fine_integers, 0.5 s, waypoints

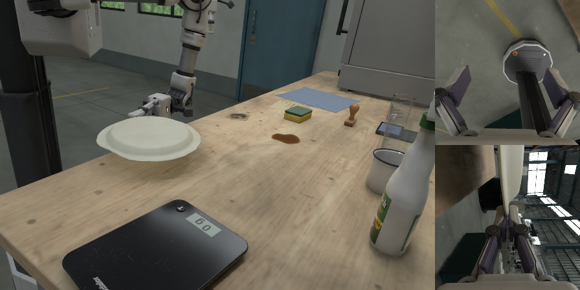R 287 -379 56, -58 -82 -1, 0 -1 100, 2. L 563 250 229, 0 0 -100, 0 -100 0, 96. Camera 347 -1163 346, 19 89 -42, 98 -17 8
28723,-37889,5630,15254,-4821,-4844,193,56281,24987,22861,31395,1,-24,9600

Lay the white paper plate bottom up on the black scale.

30491,-55855,6949,15630,-5251,-5012,0,56342,24751,22877,31416,2,-14,9600
